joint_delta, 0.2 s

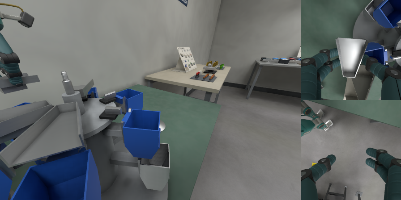R joints 79 115 -46 119 119 -100 69, 303 -407 389, -1 0 -100, 80 -60 -1, 60, tips 0 -39 146, 12 38 146, -12 38 146. L joints 102 60 -83 91 -80 85 -81, 515 196 257, 1 2 -100, -68 -74 -2, 37, tips 0 27 145, 12 -29 146, -12 -25 147. Torso joints 472. Base. Head -18 26. Camera 195 -28 315, 86 -28 -44, -31 -95 0

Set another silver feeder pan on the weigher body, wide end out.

R499500499500500501499501t500500500i500500500m500500500 L536432517472518534510485t500483494i500515496m500513496 B500500500
